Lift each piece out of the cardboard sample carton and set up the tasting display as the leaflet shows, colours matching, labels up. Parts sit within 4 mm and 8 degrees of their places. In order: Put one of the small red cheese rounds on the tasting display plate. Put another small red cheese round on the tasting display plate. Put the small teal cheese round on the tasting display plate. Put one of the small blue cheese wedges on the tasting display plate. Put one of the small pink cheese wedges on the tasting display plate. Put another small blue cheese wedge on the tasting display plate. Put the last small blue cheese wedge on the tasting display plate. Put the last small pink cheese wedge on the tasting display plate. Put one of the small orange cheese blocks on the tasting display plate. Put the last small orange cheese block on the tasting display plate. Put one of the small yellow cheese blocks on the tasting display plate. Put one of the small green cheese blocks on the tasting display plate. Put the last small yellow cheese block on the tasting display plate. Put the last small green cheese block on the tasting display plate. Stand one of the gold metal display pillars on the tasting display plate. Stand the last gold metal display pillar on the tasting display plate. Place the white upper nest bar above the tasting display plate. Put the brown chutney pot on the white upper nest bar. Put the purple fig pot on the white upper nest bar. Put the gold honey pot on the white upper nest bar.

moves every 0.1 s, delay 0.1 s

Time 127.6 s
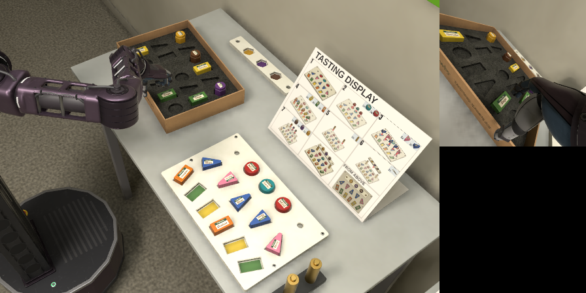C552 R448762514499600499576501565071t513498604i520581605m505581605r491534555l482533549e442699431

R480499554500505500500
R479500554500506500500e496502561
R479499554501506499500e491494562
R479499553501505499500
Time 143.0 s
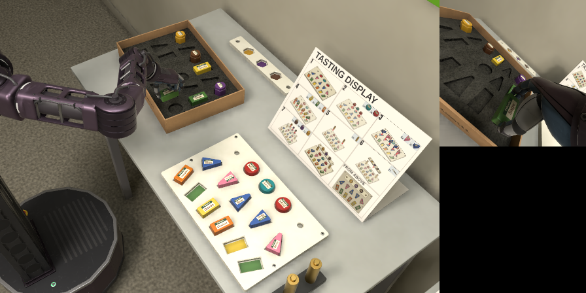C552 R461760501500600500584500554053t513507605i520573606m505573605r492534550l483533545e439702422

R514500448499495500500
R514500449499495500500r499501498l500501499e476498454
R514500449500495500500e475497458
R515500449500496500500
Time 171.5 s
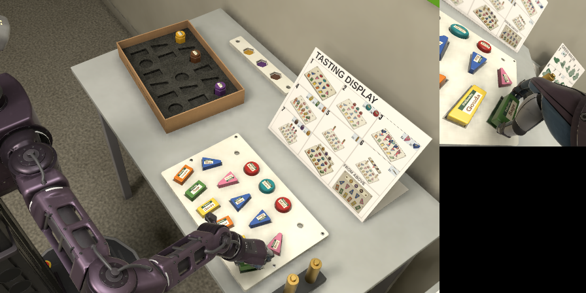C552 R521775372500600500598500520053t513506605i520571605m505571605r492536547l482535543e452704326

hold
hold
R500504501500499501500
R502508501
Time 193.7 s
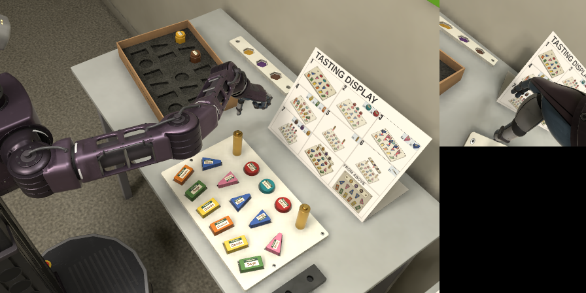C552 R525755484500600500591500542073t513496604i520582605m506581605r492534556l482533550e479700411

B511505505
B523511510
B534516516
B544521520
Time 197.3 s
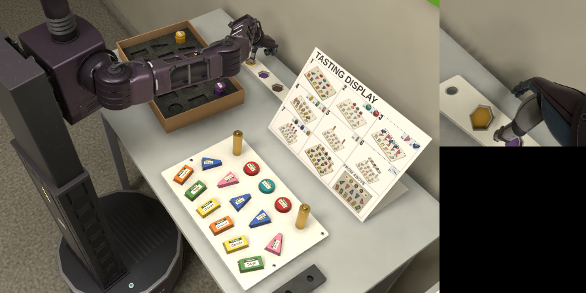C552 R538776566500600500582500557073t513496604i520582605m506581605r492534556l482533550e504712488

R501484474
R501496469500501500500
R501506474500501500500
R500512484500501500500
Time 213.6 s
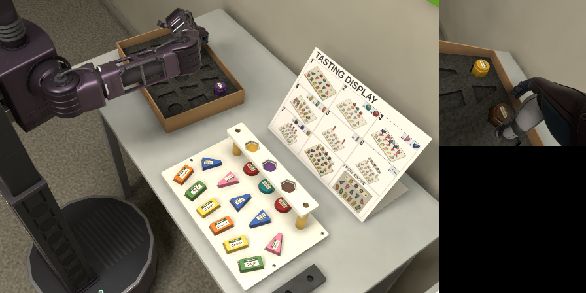C552 R478766566500600500552500586065t513501604i520578606m505578605r492534555l482533550e476703481

hold
R499503500t500504500i500498500m500498500
R499508500t500506500i500491500m500495500
R499511500t500506500i500495500
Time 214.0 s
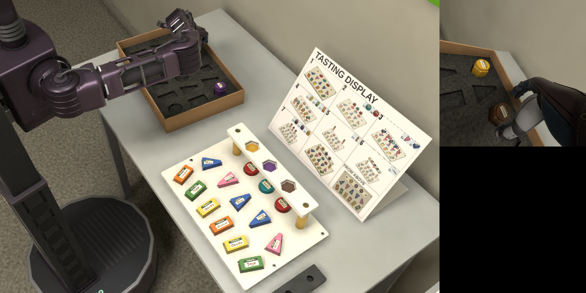C552 R478766566500600500552500586064t513501604i520578606m505578605r492534555l482533550e476703481

R499510500t499506500i500496500m500495500
R499512500i500497500m500495500
R499513500t500501500i500500499m500499500
R499511500t501511499i500495499m500495499r500500499l500500499
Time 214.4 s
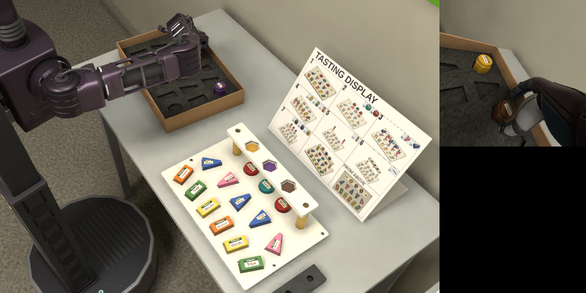C552 R478771566500600500552500586050t512508604i520571606m505572605r492534555l482533550e476706481

R498508500t500501500i500499500m500499500r500500501l501500500
Rt501512499i500494500m500493499r500500499l500500499
Rt500496500i500500501m500500501r500500501l500500501
Ri500501500
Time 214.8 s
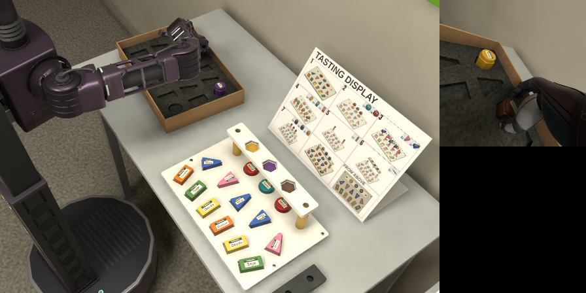C552 R478775566500600500552500586038t513516604i520567605m505567605r492534555l482533550e475709482

Rm500502500
hold
Rt500505500i500489500m500494499
Rm500489500
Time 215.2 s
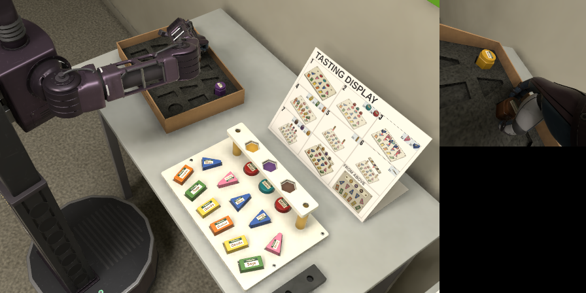C552 R478775566500600500552500586045t513511604i520568605m505568605r492534556l482533551e475709482

R499498500i500495500m500493500
Rt500504500i500502500m500495500
Ri500497499m500500499r500500499l501500499
Rt500511499i500493499m500496499r500500498l501500498
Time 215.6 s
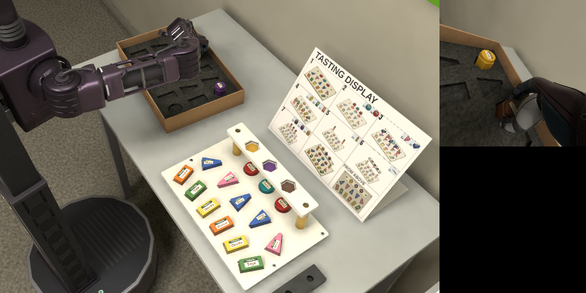C552 R478775566500600500552500586034t513515604i520562605m505561605r492534556l482533551e475709482

R498498500t501517497i499489498m500492497r500500497
R498496500t501518496l501500498
R499489500t501519496i499489498m500490497r500500498l500500498
R499479500r500500498
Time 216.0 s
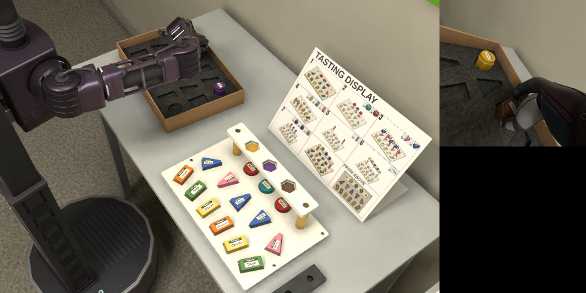C552 R478774566500600500552500586031t513516604i520560605m505560605r492534553l483533548e475708482

R499466498r500500498l500500498e504478496
R500454495r500500498
R504449488
R509451478500499500500m499492498r500500498l500501498
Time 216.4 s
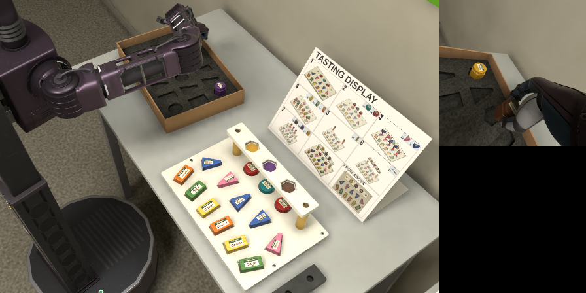C552 R479759564501600500552499586031t513516605i521559606m506560605r492534551l482533546e477700479

R513459468e512474466
R518469458499499500500e513479457
R520480452499499500500t503519495m500491497r500501498l500501498e513489450
R522489449e511496447
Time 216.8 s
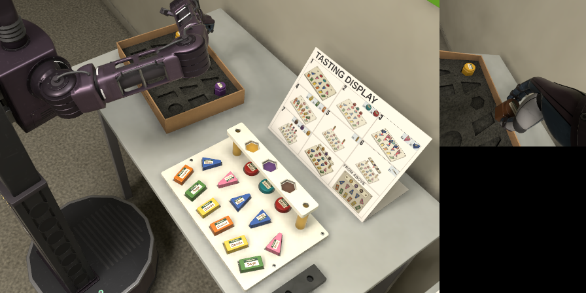C552 R485743550501600500551499586031t512516605i521559606m505560605r492534549l482534544e482690466

R522495448500499501500e508501446
R522498448e504502446
R522500448499499500500r499501499e500503448
R522500448
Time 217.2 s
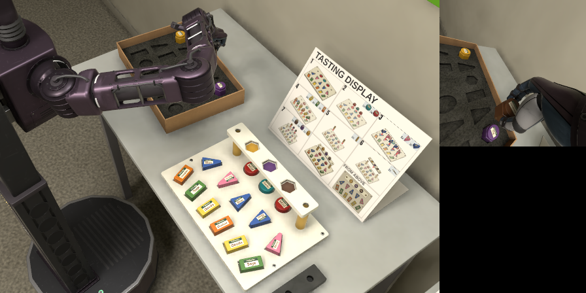C552 R496742526500600501550499587031t514516604i521559606m506560605r492535548l482535543e485690438

R522499449499499500500
R521499449
R522500449500499500500
R522500449500499500500
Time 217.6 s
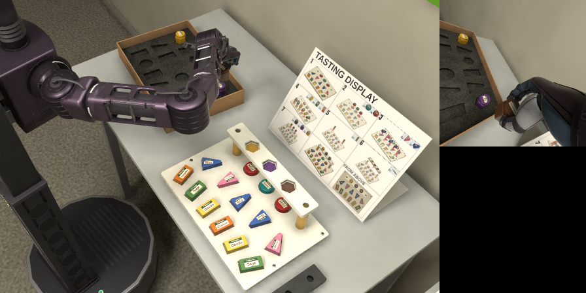C552 R504742507500600500549500587031t514516604i521559606m506560605r491535547l482535543e483693423

R522499449499499500500
R522499448499499500500
R522499449
R522500450500499500500
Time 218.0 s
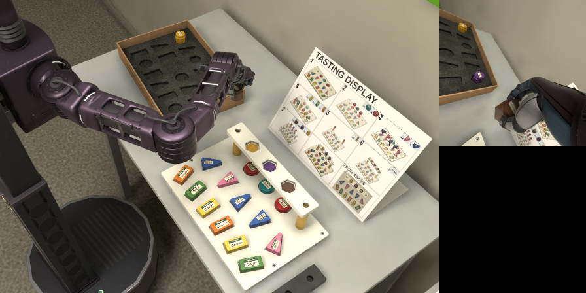C552 R514742486500600500547500588031t514516604i521559606m506560605r491535547l482535543e476697406

R522499450
R522499449499499500500
R523499448
R523500449499499500500
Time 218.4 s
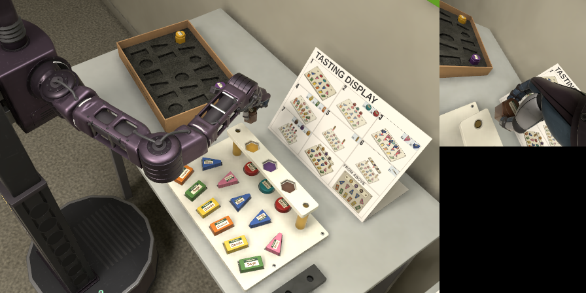C552 R523742465500600500546500589031t514516604i521559606m506560605r491535547l482535543e470700396

R522500450
R522499450500499500500
R522499449
R523499449499499499500
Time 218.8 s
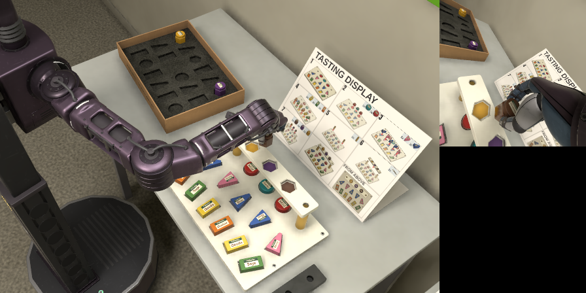C552 R533742444500600501545499589031t514516604i521559606m506560605r491535547l482535543e466701391

R523500450
R522501452499499500500
R518503458
R514507468
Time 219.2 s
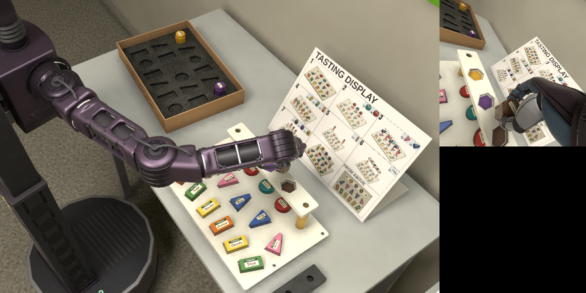C552 R543742421500600501544499590031t514516604i521559606m506560605r491535547l482535543e469700395

R508508481
R503508493
R500506500
R499506501
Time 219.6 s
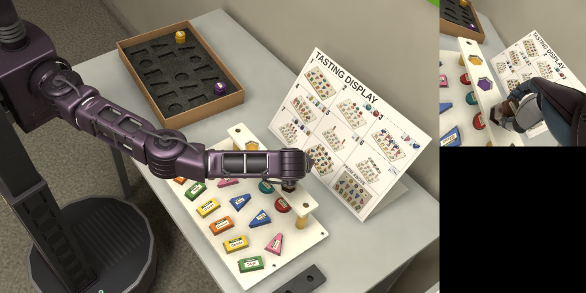C552 R546746415500600500544500590031t514516604i521559606m506560605r491535547l482535543e472701399

R498504501
Re502496502
Re502496502
hold
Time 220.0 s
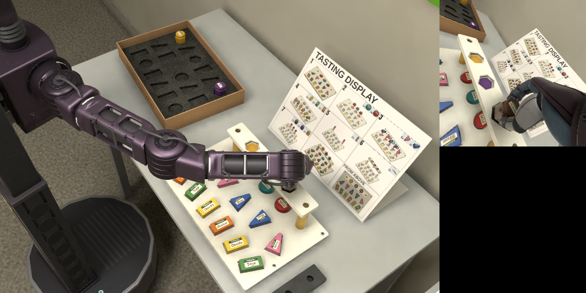C552 R546748415500600500544500590031t514516604i521559606m506560605r491535547l482535543e472701399

hold
hold
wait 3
R498499502
hold
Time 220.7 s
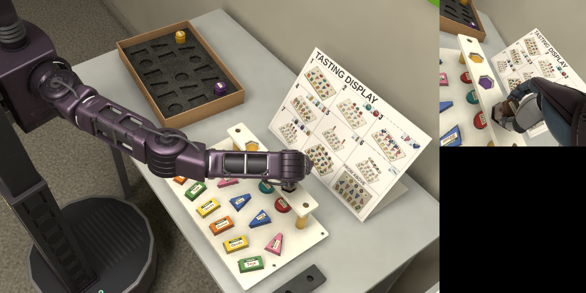C552 R546747416500600500544500590031t514516604i521559606m506560605r491535547l482535543e472700399

hold
hold
R499503502500501501500
R500507503501503501500
R500510503
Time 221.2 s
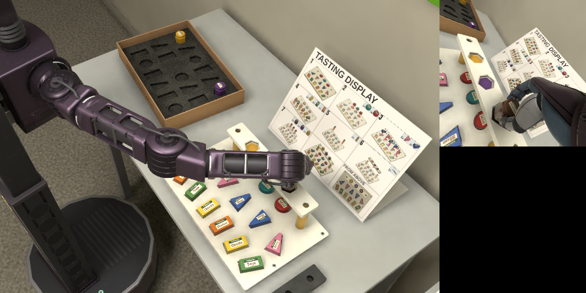C552 R546748416499600500545500589031t514516604i521559606m506560605r491535547l482535543e472700399

R499510502500501500500
R498508501
R498505501
hold
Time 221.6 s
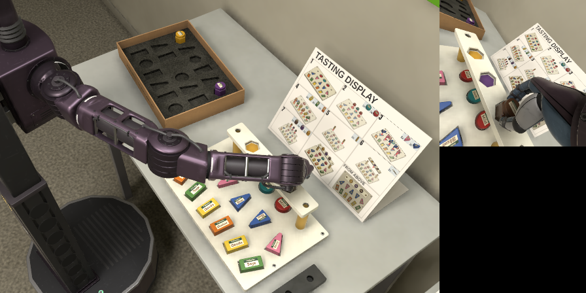C552 R546752416499600501546500589031t514516604i521559606m506560605r491535547l482535543e473701400

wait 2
Rt500510499i499495499m500496499
R498499501t500501500i500500501m500499500
Rt500498500i500502500m500502500
R498497501t500496500i500504500m500504500
R499487501t500491500i500512499m500511500r500500501l500500501
R497475504r500499505l501498502
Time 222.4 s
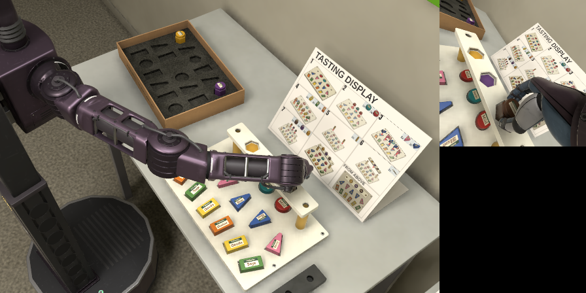C552 R546752416499600501546500589036t514513604i521561606m506562605r491535547l482535543e473701400

R492469516t499496500i500507500m500506500r500500504l500498504
R486470530t499500500i499501500r500499503l500499503
R481479542500501500500r500500502l500500502
R478490550l501500501
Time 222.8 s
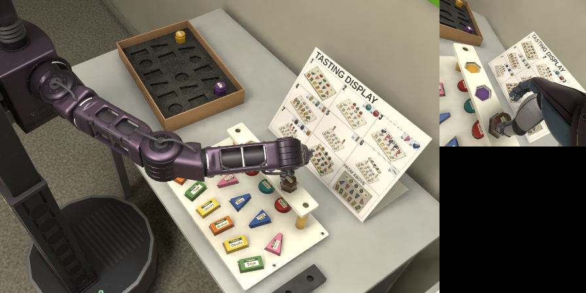C552 R543740424499600500546500589051t513507605i520571606m506571605r491534551l482533546e468700394

R476497554t500501500r500500502l501500501
R476500554l500500501
R476500554501501500500r500500502l500500501
R477500553l500500501
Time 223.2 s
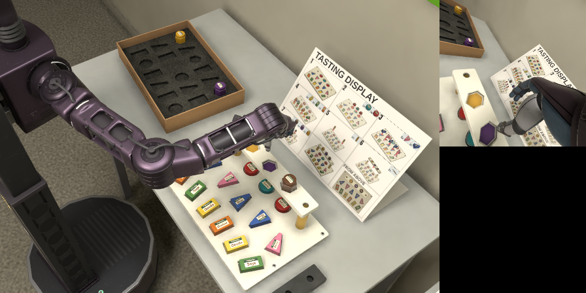C552 R535739443499600500547500588050t513508605i520571606m506571605r491534553l482533548e467701392

R477500554500501500500r500500502l500500501
R477500553l500500501
R476500554l501500501
R477499553501501500500l501500501e513491521
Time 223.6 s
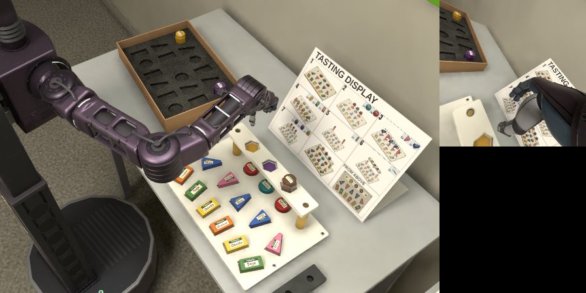C552 R525739467500600500549500587050t513508605i520571606m506571605r491534555l482533549e472699398

R476500553e515487525
R477499553e515490526
R477501553500501500500e516491532
R477503553
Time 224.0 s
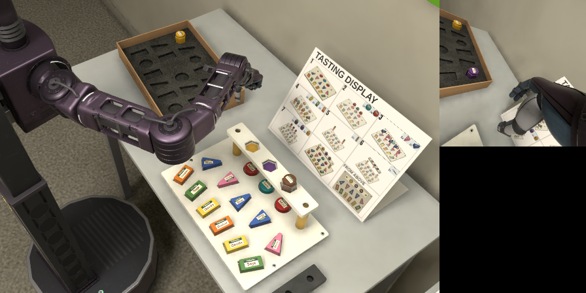C552 R517739486500600500549500587050t513508605i520571606m506571605r491534556l482533550e476695406

R477506552
R477511551501501499500
R478518549
R480526545500501500500
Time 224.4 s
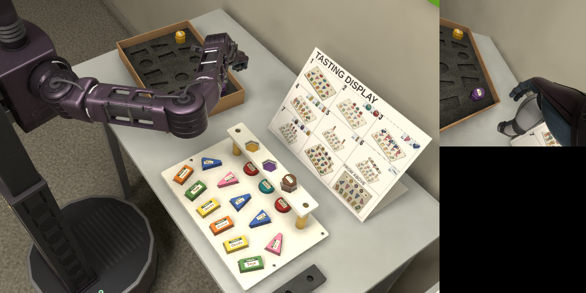C552 R508742508500600500551500586050t513508605i520571606m506571605r491534556l482533550e483692422

R484536536e507509538
R487543526e504512530
R492540515e502515518
R496531506501501499500
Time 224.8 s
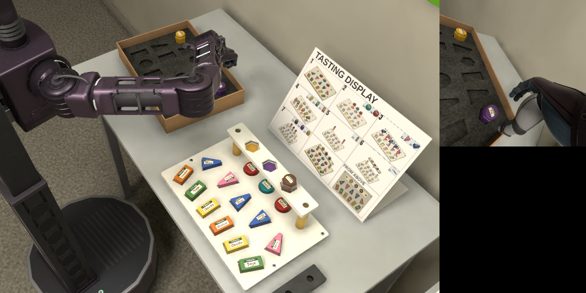C552 R501756523499600499551501586050t513508605i520571606m506571605r491534556l482533550e486695438

R498519501
R498511500
R499504500
hold
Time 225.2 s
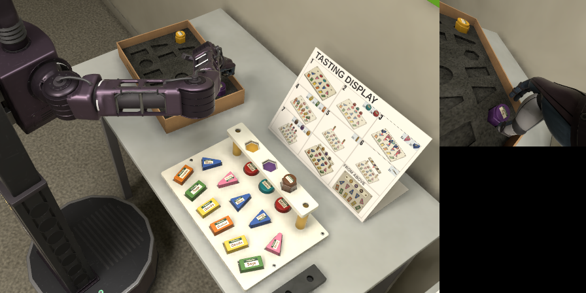C552 R500765525500600500552500585050t513508605i520571606m506571605r491534556l482533550e486700441

hold
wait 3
R499500499
hold
hold
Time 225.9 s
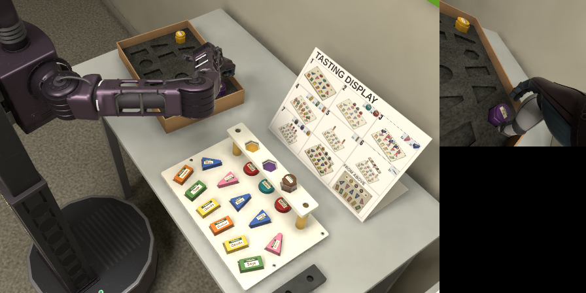C552 R500766525500600500552500585050t513508605i520571606m506571605r491534556l482533550e486701441

R499499500
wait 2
R499511500t500503500m500498500
R499523500t500509499i500497499m499496499r500500499l500500499
R499524500t500503500i500499500m500498500r500499500l500500501
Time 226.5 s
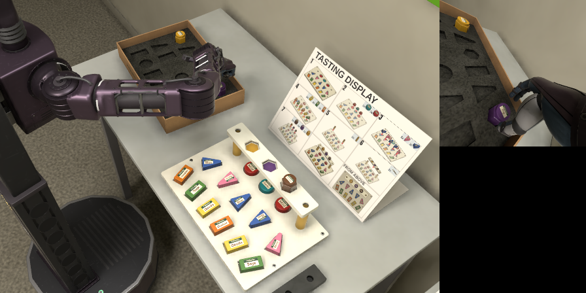C552 R500769525500600500552500585048t513509605i520571606m506570605r491534556l482533550e486703441

R499516501t500509499i500495500m500495499r500500498l500500499
R499507500t500496500i501500500m500501500r500500501l500500501
R498503500
Ri500502500r500500501
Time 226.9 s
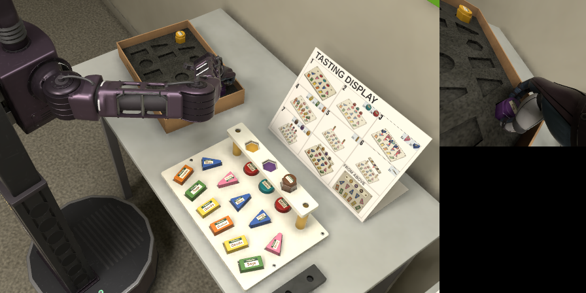C552 R501775525500600500552500585038t513515604i520567605m505566605r491534555l482533549e486706442

hold
hold
R499498500t500506500i500489500m500489500
Rt500510500
Rt500505500i500499500m500499500
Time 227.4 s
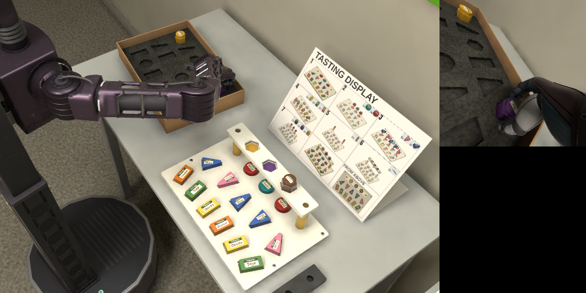C552 R501775525500600500552500585044t513511604i520567606m505567605r491534556l482533550e486706442

Rt500511499i499499499m500499499r500500498l500500499
Rt501517497i499495499m500496498l501500498
R499498500t501519496i499492498m500492498r500500497
R499497500t501516496i499492498l501500498
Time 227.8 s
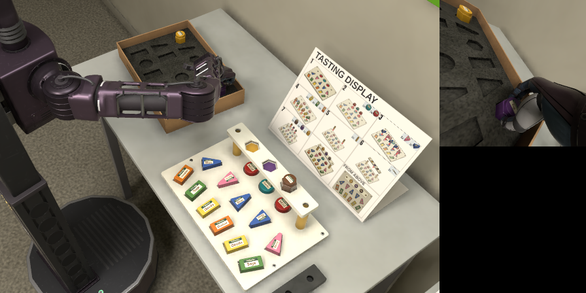C552 R501775525500600500552500585032t513518604i520563605m505563605r491534554l482533549e486706442

R499493500t501517496i499490498m500490498r500500498l501500498
R498483500r500500498
R498471500r500500498l500500498
R500458497e499477489
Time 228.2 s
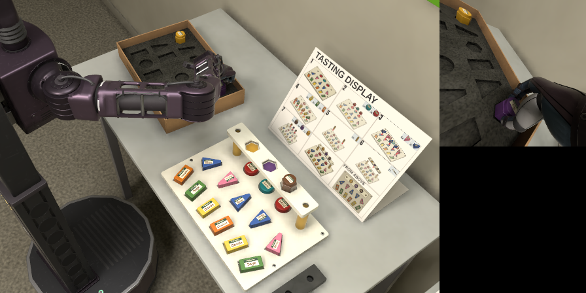C552 R501772525500600500552500585031t513518604i519562605m506562605r492534552l483533547e486704441

R502449492500499500500m499491497r500500498l500500498e498473484
R506448481
R509454469500499500500
R513465458500498500500t502518495r500501498l500501499
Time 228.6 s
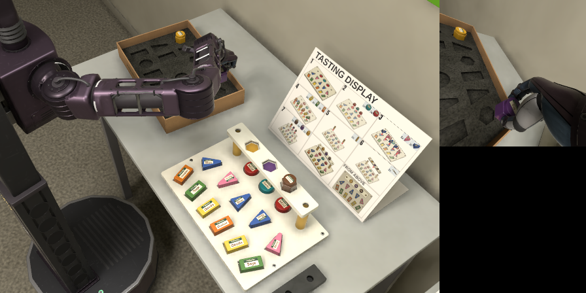C552 R503751519500600501551499586031t512518604i519562605m505562605r492534550l482533545e484693431

R517476452
R519487447499498501500
R519494446
R519497446499499500500r500501499l500501499
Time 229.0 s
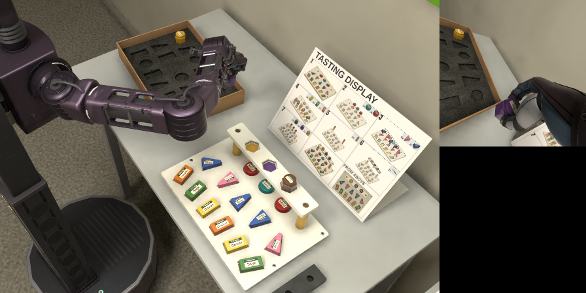C552 R509742502500600501549499587031t513518604i519562605m505562605r492534548l482534544e481694417

R520499445500499500500
R520499445500498500500
R519500445
R519499446499498500500
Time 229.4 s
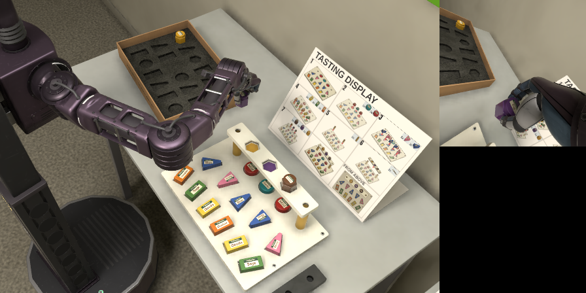C552 R518742477500600501547499588031t513518604i519562605m505562605r492535547l482535543e471700398

R519499446
R519500446
R519500446499499500500
R520500446500498500500
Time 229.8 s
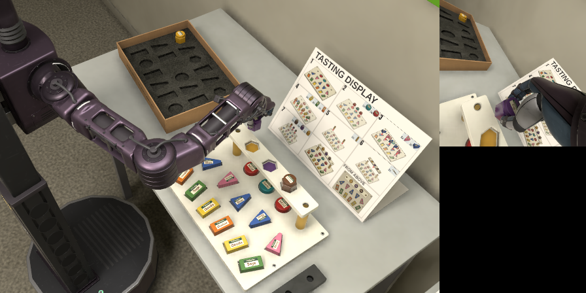C552 R527742454500600501546500589031t513518604i519562605m505562605r492535547l482535543e466702391

R519501449500498499500
R515505460
R510508472t500518495i500492498r500501499
R505509486499499500500
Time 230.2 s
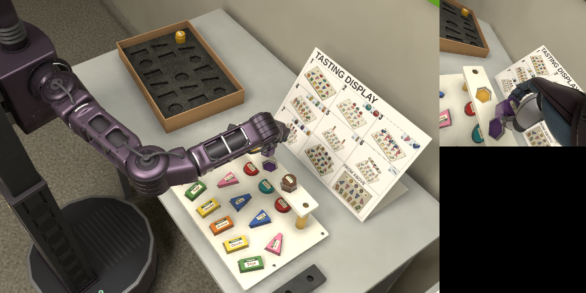C552 R533743436500600501544499590031t513518604i519562605m505562605r492535547l482535543e464703389

R501508496
R499506501499500500500
R499505501
hold
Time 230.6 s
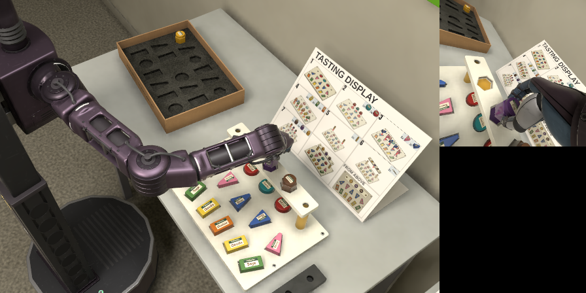C552 R535746432500600501543499590031t512518604i520562605m505562605r492536547l482535543e464703389

hold
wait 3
R499499502
hold
hold
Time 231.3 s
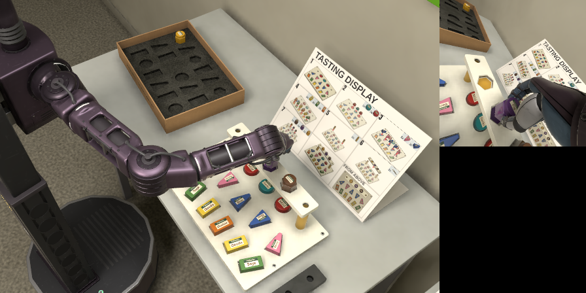C552 R535747432500600500544500590031t512518604i520562605m505562605r492536547l482535543e464703389

hold
R498504501498501498500
R497508501497502496500
R497510501
R498509501499500499500
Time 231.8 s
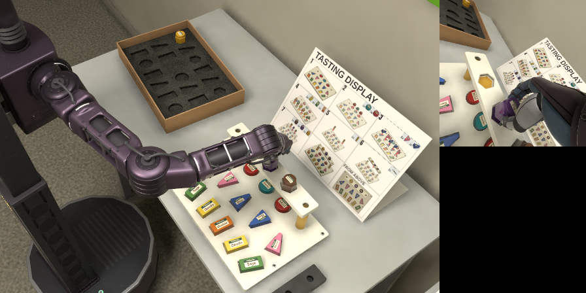C552 R535749432503600498545501589031t512518604i520562605m505562605r492536547l482535543e463703388

R499508501t502518495i499492499
R500506501
hold
hold
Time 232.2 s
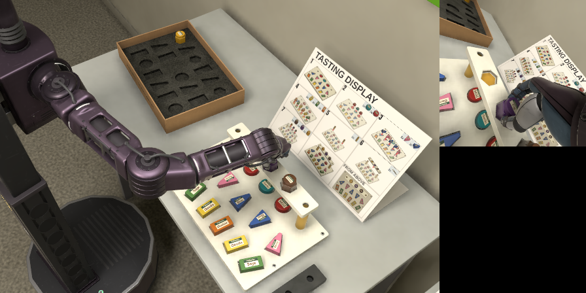C552 R535752432503600497545501589031t512518604i520562605m505562605r492536547l482535543e463704388

Rt501514497i500494499m500493498
R499499501t500505499i500498499m500498499
Rt500499500i500501500m500501500
R499497501t500497500i500503500m500503500
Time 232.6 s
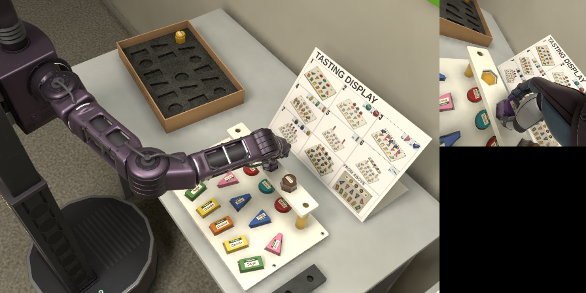C552 R535752432503600497545501589032t512518604i520562605m505562605r492536547l482535543e463704388

R499486501t500495500i500505500m500505500
R498475503t500490500i500509500m500509500r500499504l500500502
R492469516t500492500i500506500m500506500r500499503l500499503
R486471531500501500500t500495500i500503500m500503500r500498506l500498505
